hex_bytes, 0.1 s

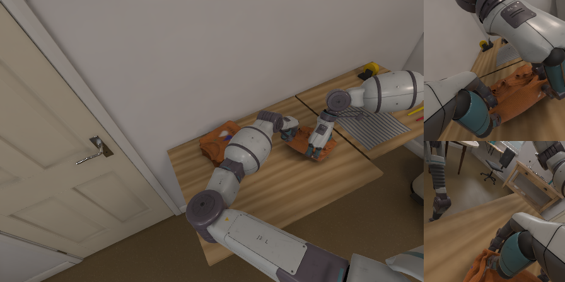R 339 856 575, 4 100 4, -72 6 -70, 3, tips 23 48 152, 32 70 154, 6 71 154. L 235 857 676, 5 100 5, -72 7 -69, 2, tips 25 -51 150, 31 -74 154, 6 -71 153. Base. Camera 1734, -13 77 63, 99 16 0

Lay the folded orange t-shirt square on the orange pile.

80A7D37787CE7F0803FFF8008008008008008008008008008007E076D7D57FC7FFFFF800800800800800800800800800800800800
